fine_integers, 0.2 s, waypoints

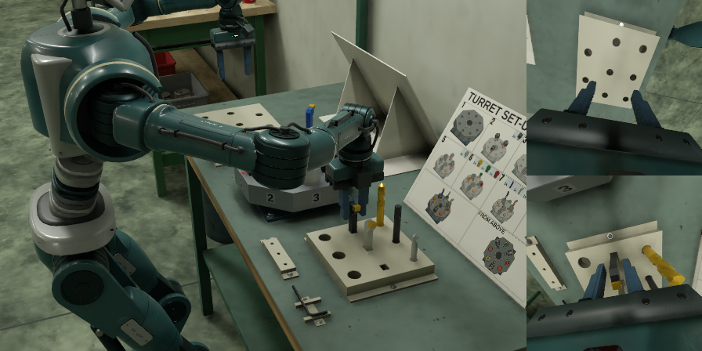R 495 -262 77, 0 0 -100, 100 -1 0, 30. L 425 320 212, 0 0 -100, -100 1 0, 61. Base. Camera -49 -1308 798, 28 84 -47, 94 -34 -4
49515,-26181,7699,-22289,-22114,58,2954,42497,31964,21185,22081,-22331,3,6068,0,0,0

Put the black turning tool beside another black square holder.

49468,-26091,6799,-22314,-22113,41,2954,42526,31950,21236,22097,-22343,17,6068,-56,-35,-1
